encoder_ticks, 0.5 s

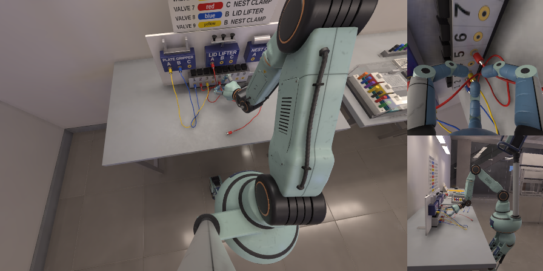R joints 8 38 129 151 58 30, 548 18 63, 84 28 -46, -53 29 -80, 24, tips 0 -20 133, 17 10 132, -18 10 133. Torso joints 285. Base. Head -9 68. Camera 28 201 661, 37 -6 -93, -16 -99 0
2141,2479,3519,3769,2708,2392,24,0,-20,133,17,10,132,-18,10,133,285,0,0,2048,1944,2823

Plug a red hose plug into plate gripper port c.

2173,2420,3625,3733,2756,2369,25,0,-20,134,18,11,132,-18,10,133,285,0,0,2048,1944,2823
